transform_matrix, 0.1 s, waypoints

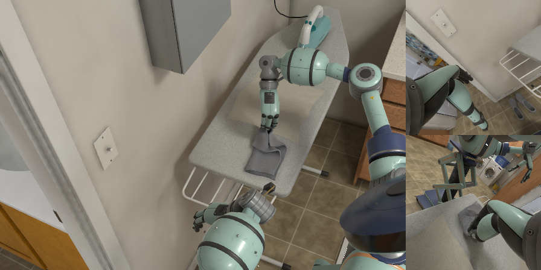R 479 -452 944, 1 0 -100, -38 92 -1, 0, tips 14 41 124, 21 47 124, 1 50 127, -13 47 121. L 426 52 1061, 0 0 -100, -100 0 0, 96, tips 15 12 123, 21 -106 124, 4 -106 125, -13 -107 122. Camera 117 577 2097, 36 -57 -74, -89 -45 -8
right matrix: -0.925 -0.381 0.009 0.479 -0.381 0.925 -0.002 -0.452 -0.007 -0.005 -1.000 0.944; gripper: 0.000; thumb: 0.014 0.041 0.124; index: 0.021 0.047 0.124; middle: 0.001 0.050 0.127; ring: -0.013 0.047 0.121
left matrix: 0.000 -1.000 0.000 0.426 -1.000 0.000 0.002 0.052 -0.002 0.000 -1.000 1.061; gripper: 0.096; thumb: 0.015 0.012 0.123; index: 0.021 -0.106 0.124; middle: 0.004 -0.106 0.125; ring: -0.013 -0.107 0.122

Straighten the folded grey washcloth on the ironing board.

right matrix: -0.814 -0.580 0.009 0.480 -0.580 0.814 -0.007 -0.455 -0.003 -0.011 -1.000 0.943; thumb: 0.019 0.072 0.108; index: 0.018 0.030 0.115; middle: 0.005 0.037 0.119; ring: -0.013 0.048 0.122
left matrix: 0.000 -1.000 0.000 0.426 -1.000 0.000 0.001 0.052 -0.001 0.000 -1.000 1.061
